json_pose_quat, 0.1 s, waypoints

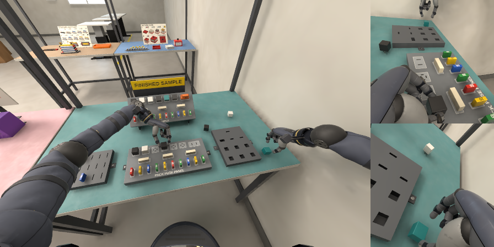R 468 -404 72, 0 0 -100, 100 6 0, 25, tips 15 19 124, 15 75 125, 7 43 74, -10 40 66, -22 39 60. L 489 104 56, -70 -15 -70, -20 98 -1, 13, tips 16 -27 124, 15 -64 125, 6 -45 62, -10 -43 56, -22 -42 51. Base. Head 0 45. Camera 131 0 555, 71 0 -71, 0 -100 0
{"right": {"position": [0.468, -0.404, 0.072], "rotation": [0.001, 0.684, 0.729, -0.001], "gripper": 0.025, "thumb": [0.015, 0.019, 0.124], "index": [0.015, 0.075, 0.125], "middle": [0.007, 0.043, 0.074], "ring": [-0.010, 0.040, 0.066], "little": [-0.022, 0.039, 0.060]}, "left": {"position": [0.489, 0.104, 0.056], "rotation": [0.386, 0.091, -0.917, 0.042], "gripper": 0.013, "thumb": [0.016, -0.027, 0.124], "index": [0.015, -0.064, 0.125], "middle": [0.006, -0.045, 0.062], "ring": [-0.010, -0.043, 0.056], "little": [-0.022, -0.042, 0.051]}, "base": [0.000, 0.000, 0.000], "head": [0.002, 0.786]}

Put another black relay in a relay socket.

{"right": {"rotation": [0.001, 0.688, 0.726, -0.001], "index": [0.015, 0.074, 0.125], "middle": [0.007, 0.044, 0.074], "little": [-0.021, 0.039, 0.060]}, "left": {"position": [0.489, 0.105, 0.055], "rotation": [0.384, 0.089, -0.918, 0.039], "gripper": 0.000, "thumb": [0.015, -0.040, 0.121], "index": [0.017, -0.051, 0.122], "middle": [0.006, -0.045, 0.063], "ring": [-0.010, -0.043, 0.055]}, "head": [-0.002, 0.786]}
